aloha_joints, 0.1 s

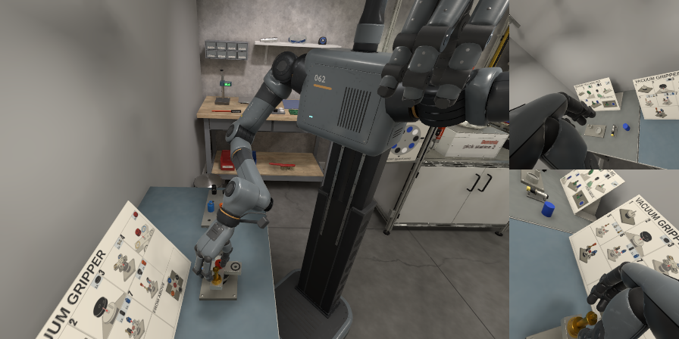R joints 21 29 -59 101 -1 -69 66, 517 -39 127, 0 -1 -100, 100 8 0, 34, tips 17 22 123, 26 72 125, 6 72 124, -13 40 66. L joints 60 101 -15 111 -80 94 -146, 434 256 660, 0 0 -100, -100 0 0, 96, tips 17 13 122, 29 -106 123, 6 -107 125, -18 -107 121. Torso joints 892. Base. Camera 743 333 700, -59 -62 -51, -74 67 4
[1.050, 1.756, -0.254, 1.931, -1.404, 1.634, -2.541, 1.00, 0.017, 0.013, 0.122, 0.029, -0.106, 0.123, 0.006, -0.107, 0.125, -0.018, -0.107, 0.121, 0.375, 0.505, -1.036, 1.762, -0.013, -1.197, 1.147, 0.35, 0.017, 0.022, 0.123, 0.026, 0.072, 0.125, 0.006, 0.072, 0.124, -0.013, 0.040, 0.066, 0.892, 0.000, 0.000, 0.000]

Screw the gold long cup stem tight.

[1.047, 1.758, -0.254, 1.929, -1.404, 1.633, -2.544, 1.00, 0.017, 0.013, 0.122, 0.029, -0.106, 0.123, 0.006, -0.107, 0.125, -0.018, -0.107, 0.121, 0.473, 0.688, -1.093, 1.813, 0.325, -0.878, 0.711, 0.35, 0.017, 0.022, 0.124, 0.026, 0.072, 0.125, 0.006, 0.072, 0.124, -0.013, 0.040, 0.067, 0.892, 0.000, 0.000, 0.000]
